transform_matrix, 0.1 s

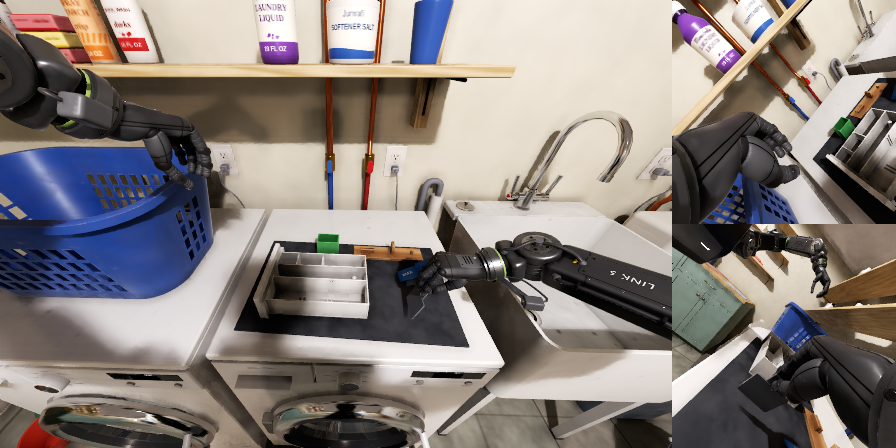R 455 -136 91, -3 52 -85, -5 85 52, 0, tips 14 34 104, 19 44 106, 6 44 106, -10 38 103, -23 40 92. L 425 262 337, 19 -4 -98, -96 20 -19, 18, tips 13 -24 105, 18 -55 105, 4 -55 105, -10 -55 102, -23 -57 91. Base. Camera 139 11 480, 80 10 -59, 13 -99 0
right matrix: -0.998 -0.049 -0.028 0.455 -0.056 0.851 0.523 -0.136 -0.002 0.523 -0.852 0.091; gripper: 0.000; thumb: 0.014 0.034 0.104; index: 0.019 0.044 0.106; middle: 0.006 0.044 0.106; ring: -0.010 0.038 0.103; little: -0.023 0.040 0.092
left matrix: -0.204 -0.961 0.189 0.425 -0.979 0.199 -0.044 0.262 0.005 -0.194 -0.981 0.337; gripper: 0.018; thumb: 0.013 -0.024 0.105; index: 0.018 -0.055 0.105; middle: 0.004 -0.055 0.105; ring: -0.010 -0.055 0.102; little: -0.023 -0.057 0.091
base: 0.000 0.000 0.000

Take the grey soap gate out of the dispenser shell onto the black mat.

right matrix: -0.998 -0.049 -0.028 0.455 -0.056 0.853 0.519 -0.142 -0.002 0.520 -0.854 0.066; thumb: 0.016 0.061 0.091; index: 0.015 0.025 0.097; middle: 0.004 0.031 0.099
left matrix: -0.204 -0.961 0.189 0.425 -0.979 0.199 -0.044 0.262 0.005 -0.195 -0.981 0.337; middle: 0.004 -0.056 0.105
